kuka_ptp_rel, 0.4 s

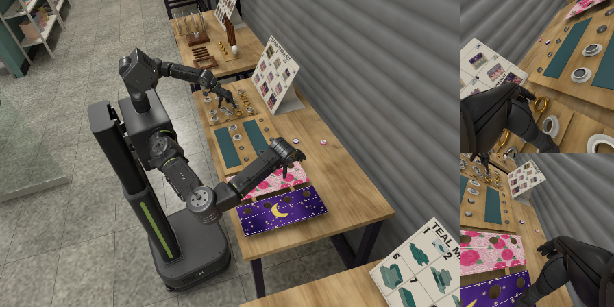R joints 115 88 -102 99 107 -68 -24, 469 -421 197, 0 0 -100, 82 57 0, 81, tips 13 -10 103, 18 89 104, 3 89 105, -11 90 102, -24 88 86. L joints 81 73 -94 116 74 -44 13, 486 252 52, 0 0 -100, -82 57 0, 59, tips 13 10 103, 13 -87 105, 5 -37 63, -8 -34 55, -18 -33 50. Torso joints 678. Base. Camera 46 -1091 1065, 21 69 -70, 91 -40 -13

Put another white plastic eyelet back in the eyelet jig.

R: PTP_REL {A1 0.10, A2 -0.07, A3 0.08, A4 -0.09, A5 0.04, A6 -0.18, A7 0.04}
L: PTP_REL {A1 1.33, A2 -2.12, A3 -1.31, A4 -0.76, A5 -3.77, A6 -3.85, A7 8.94}
L: GRIP(32.3)
L: SET_thumb({thumb_x -0.1, thumb_y -15.7, thumb_z -13.2})
L: SET_index({index_x -0.1, index_y 17.3, index_z -14.0})
SET_torso({t1 -1.2})
